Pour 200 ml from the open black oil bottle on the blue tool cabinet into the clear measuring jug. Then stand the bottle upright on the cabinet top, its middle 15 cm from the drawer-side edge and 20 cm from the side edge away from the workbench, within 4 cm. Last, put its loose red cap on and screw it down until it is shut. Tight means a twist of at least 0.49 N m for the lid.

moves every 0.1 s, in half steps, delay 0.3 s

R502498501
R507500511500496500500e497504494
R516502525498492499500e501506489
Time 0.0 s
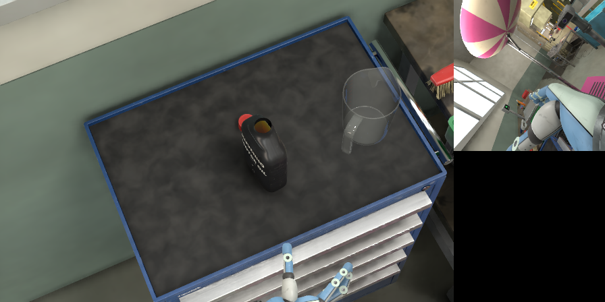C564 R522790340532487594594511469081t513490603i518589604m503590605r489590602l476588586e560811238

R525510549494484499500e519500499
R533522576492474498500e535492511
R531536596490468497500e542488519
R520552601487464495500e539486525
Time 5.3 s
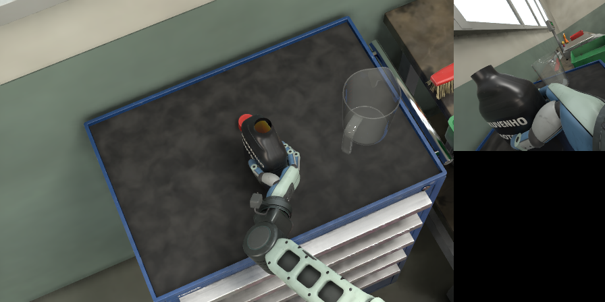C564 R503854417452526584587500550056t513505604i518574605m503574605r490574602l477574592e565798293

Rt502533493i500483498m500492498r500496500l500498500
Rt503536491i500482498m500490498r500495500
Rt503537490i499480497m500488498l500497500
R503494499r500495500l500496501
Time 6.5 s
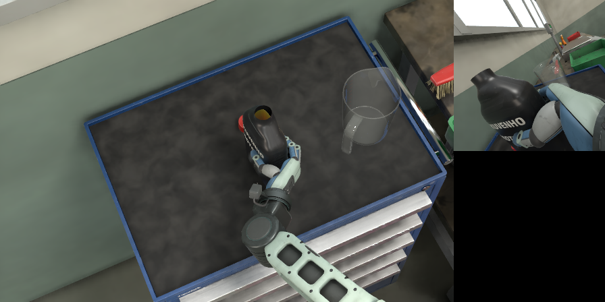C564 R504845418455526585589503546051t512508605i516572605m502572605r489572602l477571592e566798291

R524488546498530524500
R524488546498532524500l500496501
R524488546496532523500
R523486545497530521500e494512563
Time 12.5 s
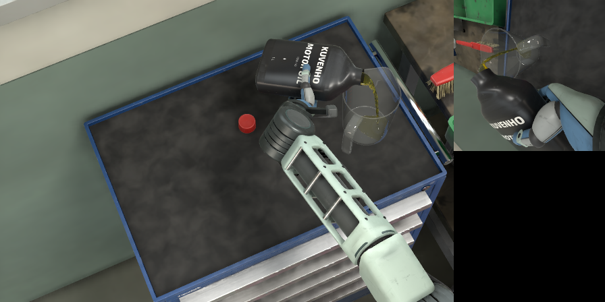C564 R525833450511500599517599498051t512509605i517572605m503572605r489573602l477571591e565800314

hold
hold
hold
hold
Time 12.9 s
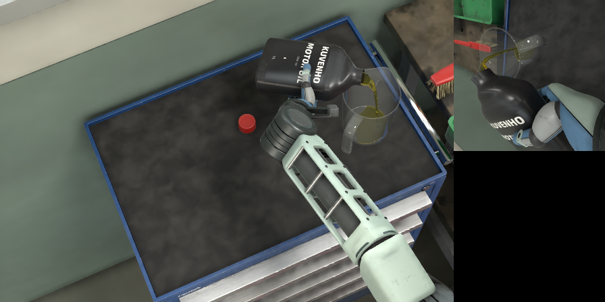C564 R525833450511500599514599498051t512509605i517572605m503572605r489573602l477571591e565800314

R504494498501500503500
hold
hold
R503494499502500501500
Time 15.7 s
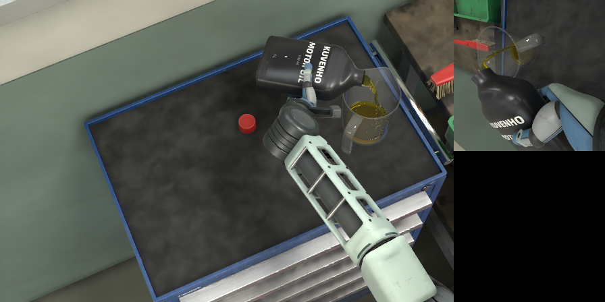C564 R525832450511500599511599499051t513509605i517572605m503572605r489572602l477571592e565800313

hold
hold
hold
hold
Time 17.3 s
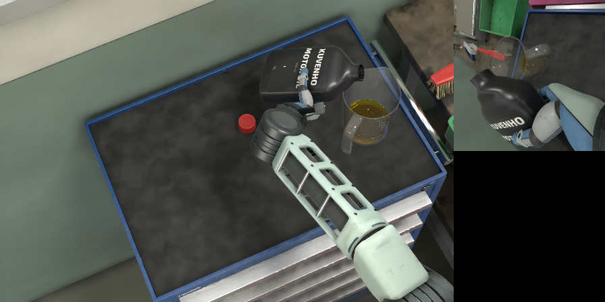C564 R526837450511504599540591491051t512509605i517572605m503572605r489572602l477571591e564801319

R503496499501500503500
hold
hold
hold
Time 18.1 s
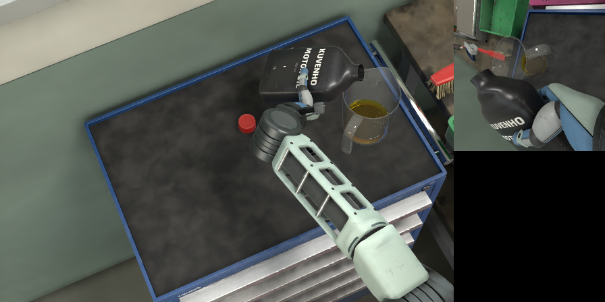C564 R526837450511505599540591491051t512509605i517572605m503572605r489572602l477571591e564801319

R495496501495500472500
R492498502494500467500
R492498502492500466500
R493496501492500466500
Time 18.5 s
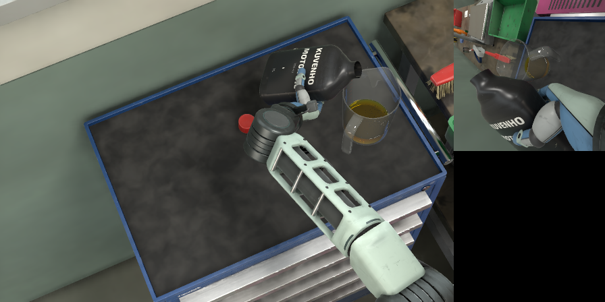C564 R525837450512506599551585489051t512509605i517572605m503572605r489572602l477571591e563802322

R490496497493498464500
R484498491495494465500
R479500476499486469500
R472500464503478474500
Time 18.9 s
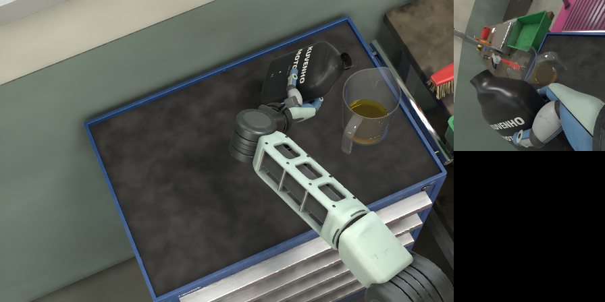C564 R523837451514509599571569484051t512509605i517572605m503572605r489572602l477571591e560804327

R468500454505472480500
R466502451507468483500
R466502446506466485500
R466502446506466485500
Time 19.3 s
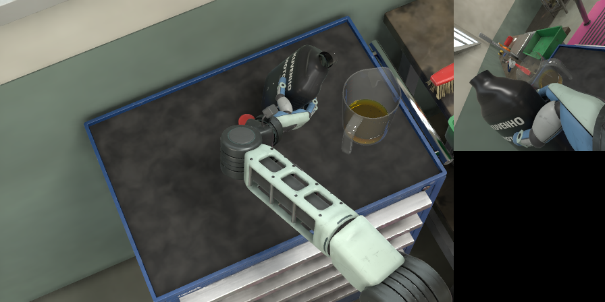C564 R518838446506508599587549491051t511509605i517572605m503572605r489572602l477571591e558804325

R465502448506468485500
R465502448508468486500
R465502448507466488500
R463502447505466487500
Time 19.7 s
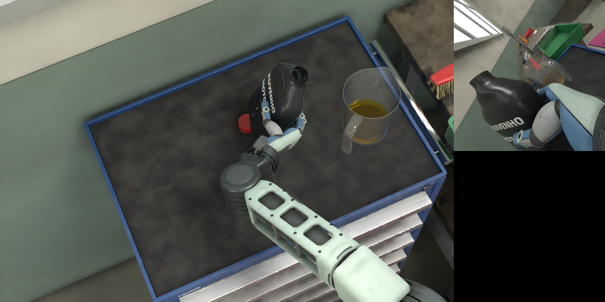C564 R509839436482505598592537515051t511509605i517572605m503572605r489572602l477571591e560800312

R463500447506466485500
R465500448506466485500
R467500449506466485500
R464500450506466485500
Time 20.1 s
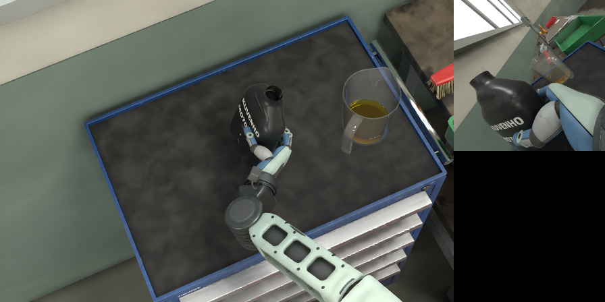C564 R500840424459504591589526539051t511509605i517572605m503572605r489572602l477571591e563799301

R464500450506466485500t506540488r501495500l499497501e506500453
R464500450506466485500
R466500451506468485500
R465502452505468487500l500498500
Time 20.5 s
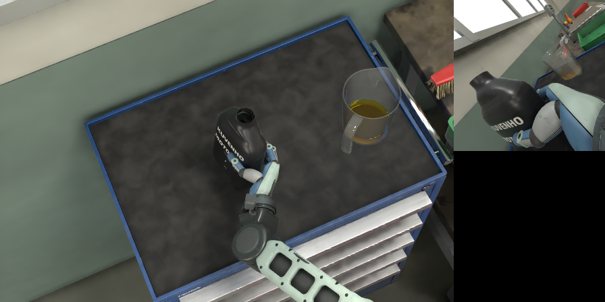C564 R491841413438506578578513561051t511509605i517572605m503572605r489572602l477571591e566798291

R471512458506472490500
R478528467505478491500
R488534481503486495500
R497532494
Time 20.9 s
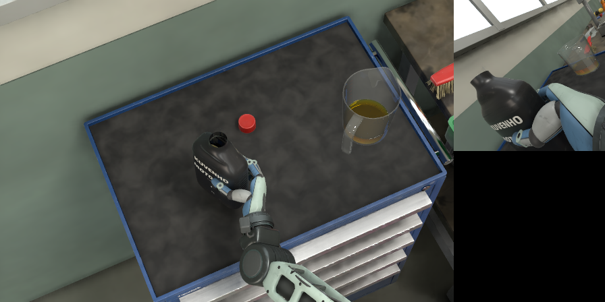C564 R482843402422511561562502579050t513508605i517572605m503571605r489571602l476570592e567798282

R501526498t503540488l500498500
R503516499500500500500
R503506499
Rl500497501
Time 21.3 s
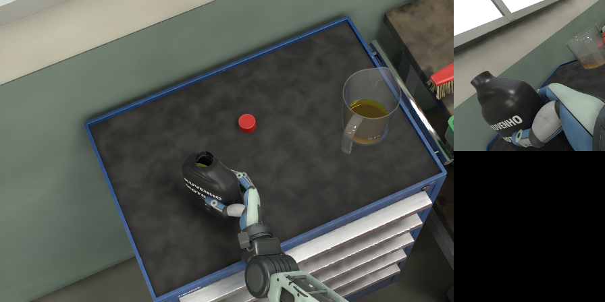C564 R478850397416514552553498585050t513508605i517572605m503571605r489571602l477571592e568798284

hold
hold
R503498499t501521497i500488499m500493499r500498500l500499500
Rt499500500i500500501m500499500r500500501l500500499
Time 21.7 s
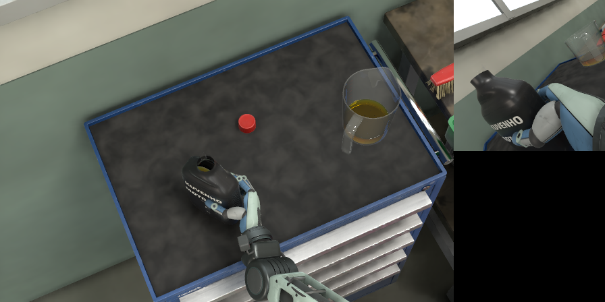C564 R478853397416514552553498585050t513508605i517571605m503571605r489571602l477571592e567798285

R503498499t500499500i500502500m500502500r500502500l500502500
Rt501498500i500503500m500503500r500503500l500503500
Rt501498500i500504500m500504500r500504499
Rt501491499i500507500m500507500r500508500l500506499
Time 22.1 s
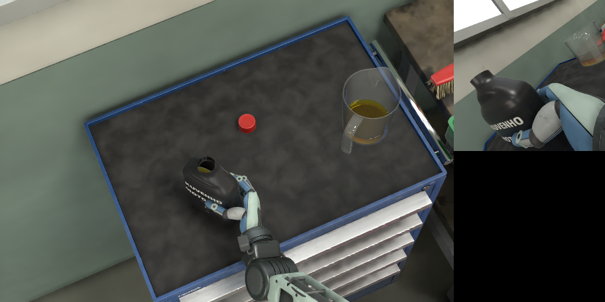C564 R478853397416514552553498585053t512507605i517572606m503572605r489572602l476570592e567798286

Rt501486499i500511500m500514500r500511500l500512496
Rt500486498i500509499m501513500r500513500l500512495
Rt500492499i500507499l500508496
Ri500504499
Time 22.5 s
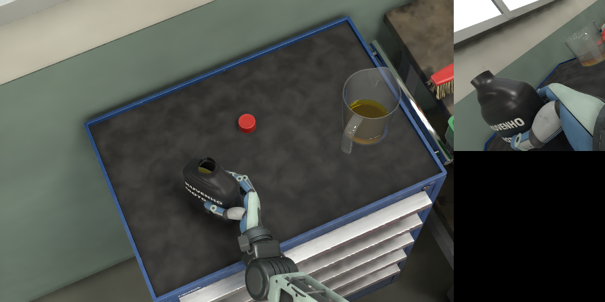C564 R478853397416514552553498585062t512502604i517577606m503577605r489577602l476575591e567798285

hold
hold
Rt500501500
hold
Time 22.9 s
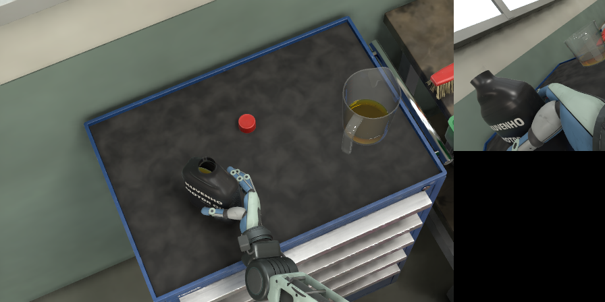C564 R478853397416514552553498585081t513489603i517588604m504589606r489590602l476587586e567798285

hold
hold
hold
hold
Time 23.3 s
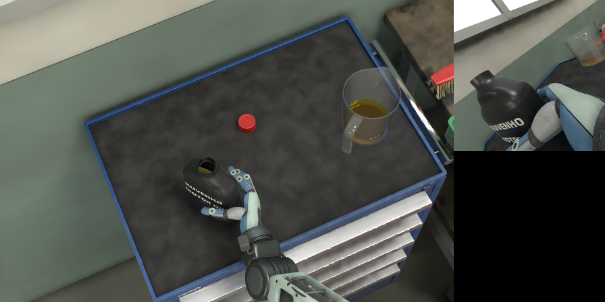C564 R478853397416514552553498585081t513490603i517589604m504590605r489590602l476588586e567798285

hold
hold
hold
hold
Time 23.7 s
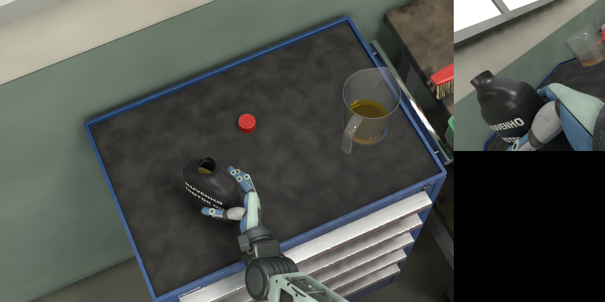C564 R478853397416514552553498585081t513490603i517589604m504590605r489590602l476588586e567798285

hold
hold
hold
hold
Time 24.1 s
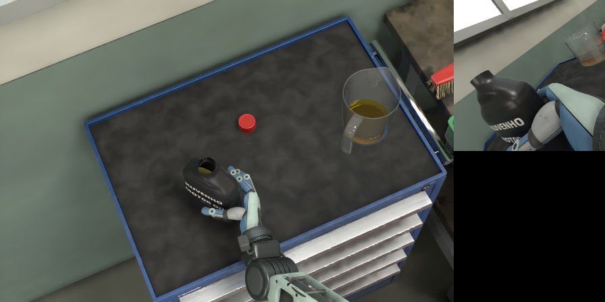C564 R478853397416514552553498585081t513490603i517589604m504590605r489590602l476588586e567798285

hold
hold
hold
hold
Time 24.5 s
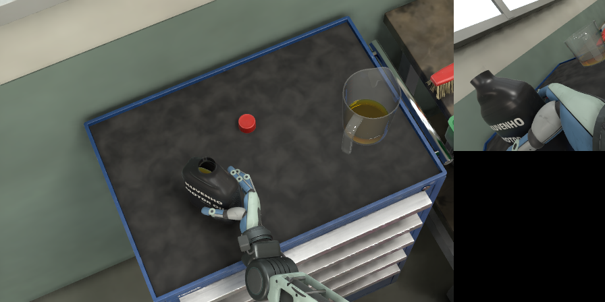C564 R478853397416514552553498585081t513490603i517589604m504590605r489590602l476588586e567798285

hold
hold
hold
hold
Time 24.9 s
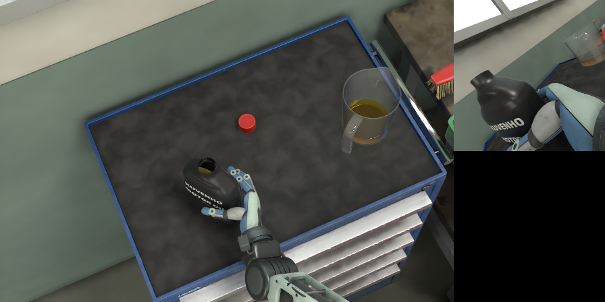C564 R478853397416514552553498585081t513490603i517589604m504590605r489590602l476588586e567798285

hold
hold
hold
hold
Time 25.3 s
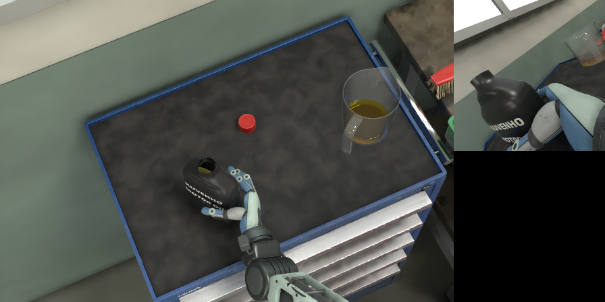C564 R478853397416514552553498585081t513490603i517589604m504590605r489590602l476588586e567798285

hold
hold
hold
hold
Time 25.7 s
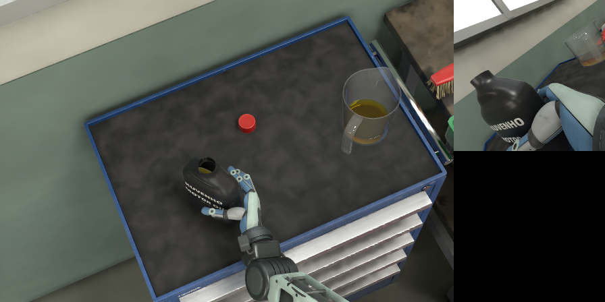C564 R478853397416514552553498585081t513490603i517589604m504590605r489590602l476588586e567798285

hold
hold
hold
hold
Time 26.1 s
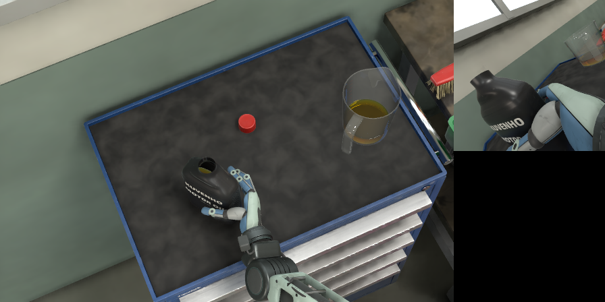C564 R478853397416514552553498585081t513490603i517589604m504590605r489590602l476588586e567798285

hold
hold
hold
hold
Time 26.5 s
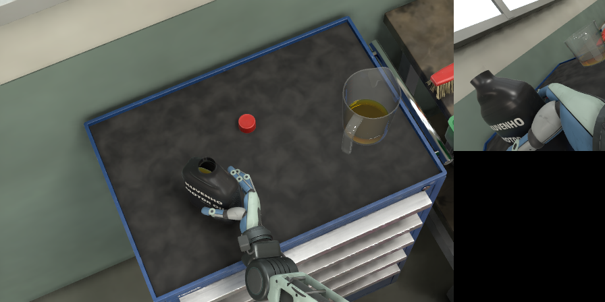C564 R478853397416514552553498585081t513490603i517589604m504590605r489590602l476588586e567798285

R510496494
R528490484
R549478470499500497500
R571464460e531514393
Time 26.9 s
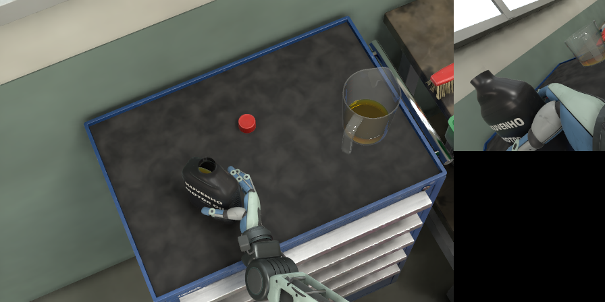C564 R478853397416514552553498585081t513490603i517589604m504590605r489590602l476588586e567798285

R573464468496494486500e529520392
R559476497490488465500e513516429
R543488522488482452500
R530494528489476450500
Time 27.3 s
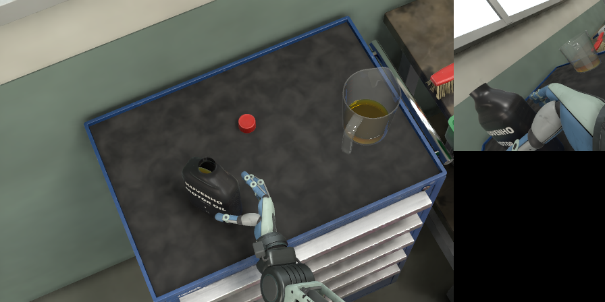C564 R487849392416515552552498585081t513490603i517589604m504590605r489590602l476588586e572800271

R525494526491470451500
R524492523494464453500
R519488523500460456500
R511482520504458461500e541494558
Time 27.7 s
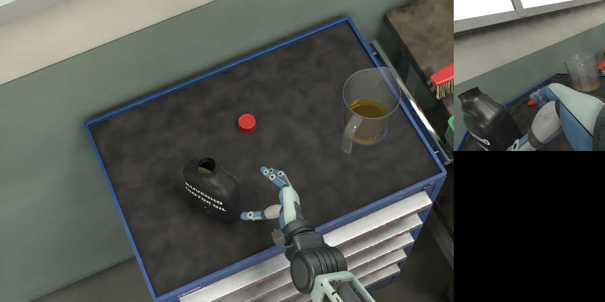C564 R497847393420544540539490591081t513490603i517589604m504590605r489590602l476588586e574801263

R504478521506456465500e524494555
R500474525507454467500e511494557
R492474530509452468500e493494561
R487474532512452470500
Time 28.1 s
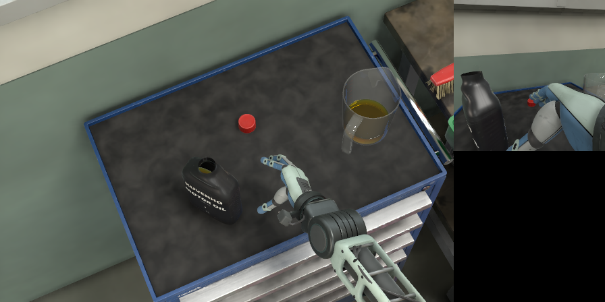C564 R501846398431570518507482598081t513490603i517589604m504590605r489590602l476588586e584800274

R481476537514452471500
R478478543514450471500
R476484551513450473500
R471488559513450473500
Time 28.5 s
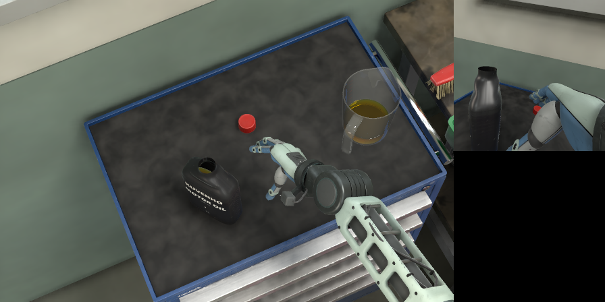C564 R500841403447585501468479592081t513490603i517589604m504590605r489590602l476588586e583799287

R468496572514452471500
R468502581514452471500
R473512588512452475500
R484526601512450475500
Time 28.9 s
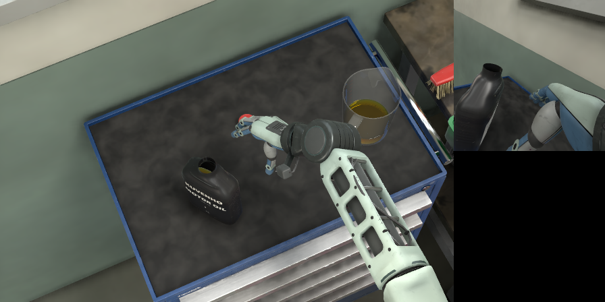C564 R495838414467594494433481572081t513490603i517589604m504590605r489590602l476588586e566799302

R496540599511456476500
R506550582509466484500
R512548555508478491500
R509540528503488495500
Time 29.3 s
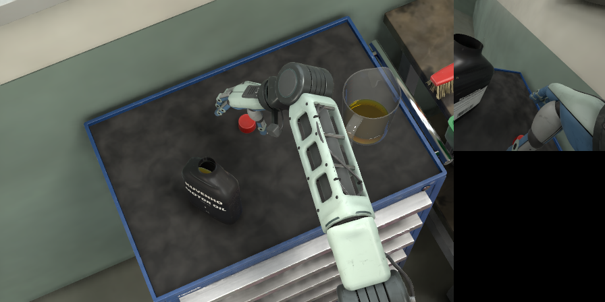C564 R490841434490599496409493541081t513490603i517589604m504590605r489590602l476588586e544807327

R504524509
R503510502
hold
hold
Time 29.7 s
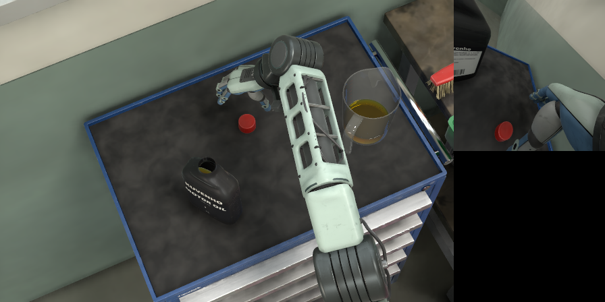C564 R491852447500600500403500523081t513490603i517589604m504590605r489590602l476588586e538815342

hold
hold
hold
hold
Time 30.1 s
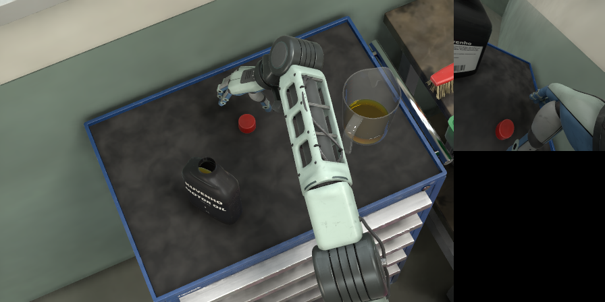C564 R491853447500600500403500523081t513490603i517589604m504590605r489590602l476588586e537815342

R500496496
hold
hold
hold
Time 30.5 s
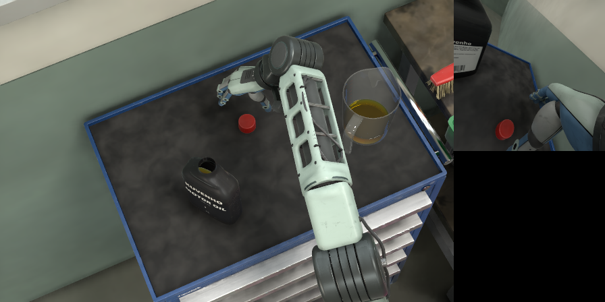C564 R491853447500600500403500523081t513490603i517589604m504590605r489590602l476588586e537815342

R503498499
hold
hold
hold
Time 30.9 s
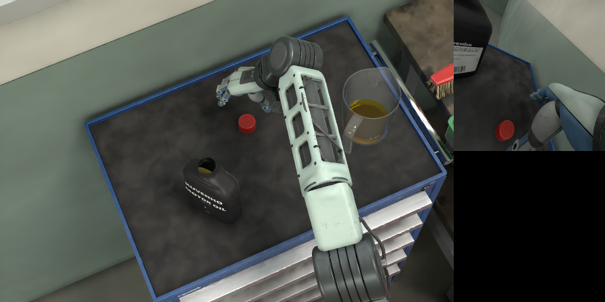C564 R491853447500600500403500523081t513490603i517589604m504590605r489590602l476588586e537815342

hold
hold
hold
hold
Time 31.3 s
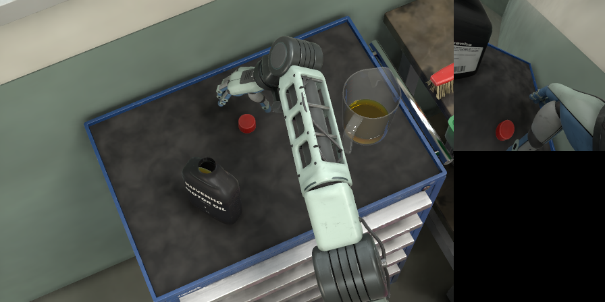C564 R491853447500600500403500523081t513490603i517589604m504590605r489590602l476588586e538815342

hold
hold
hold
hold
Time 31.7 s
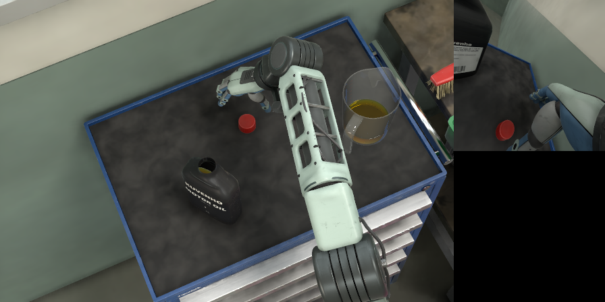C564 R491853447500600500403500523081t513490603i517589604m504590605r489590602l476588586e538815342

hold
hold
hold
hold
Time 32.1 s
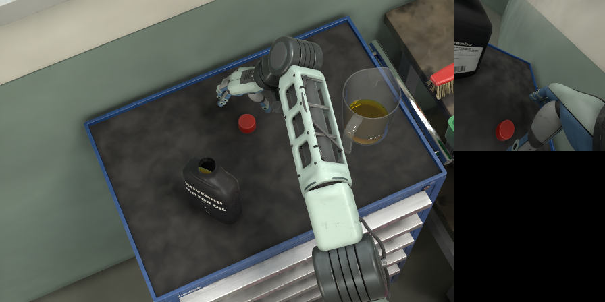C564 R491853447500600500403500523081t513490603i517589604m504590605r489590602l476588586e538815342

hold
hold
hold
hold
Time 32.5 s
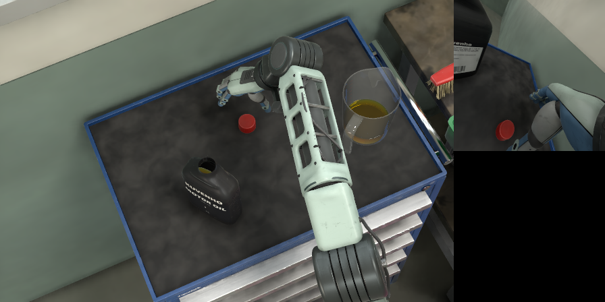C564 R491853447500600500403500523081t513490603i517589604m504590605r489590602l476588586e538815342

hold
hold
hold
hold
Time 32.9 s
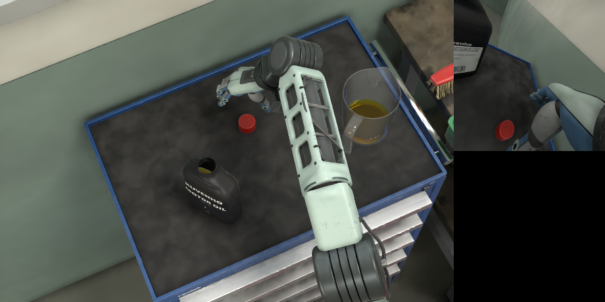C564 R491853447500600500403500523081t513490603i517589604m504590605r489590602l476588586e538815342

R503510499t500511502i500494501m500493500r500493500l500495503
R504524500i500488501m500488500r500488500l500491505
R504542500502500501500t500509501i500494501m500489500r500489500
R507554499t500505500i500496500m500496500r500496500l500497502
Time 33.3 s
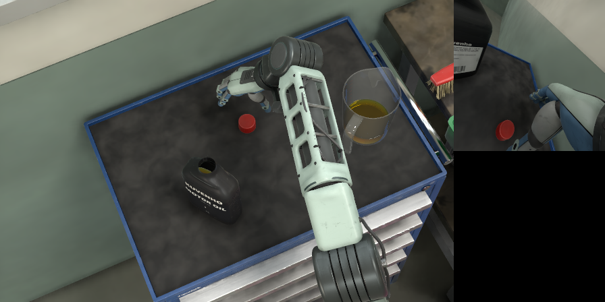C564 R491853447500600500403500523081t513490603i517589604m504590605r489590602l476588586e538815342

R507560499t500503500r500498500l500498501
R507558499t500513500i500492500m500497499
R503550499t500502500i500501500m500499500
R501538498t500497500i501500500m500499500
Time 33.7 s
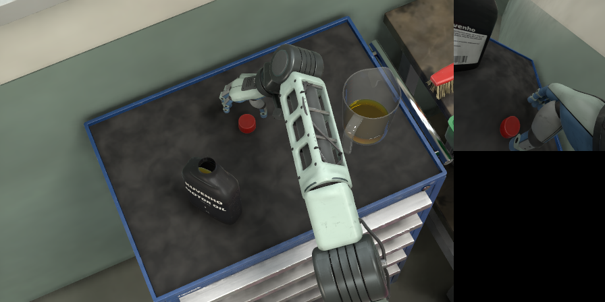C564 R491862447500600500403500523065t513501605i517580606m504578605r489578602l476579590e538815342

R503526499
R503514499
hold
hold
